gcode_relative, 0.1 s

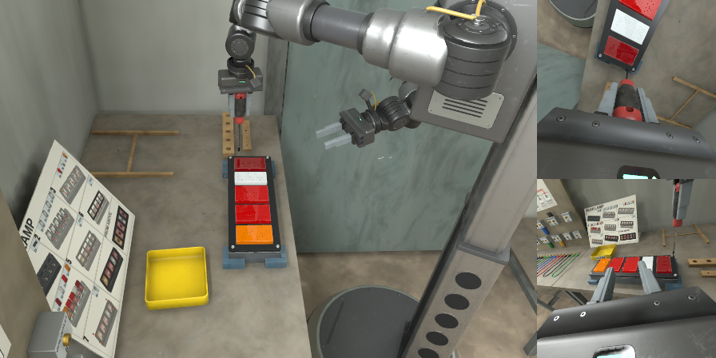R 334 -16 200, 69 69 -20, 71 -71 0, 41. L 578 -2 218, 0 -1 -100, 79 61 0, 32. Base. Camera 94 1015 967, 27 -70 -66, -91 -40 6

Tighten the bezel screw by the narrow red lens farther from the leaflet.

T2 G91 G1 X-14.7 Y-7.3 Z-0.1 A0.0 B-0.1 C2.7 S0.0
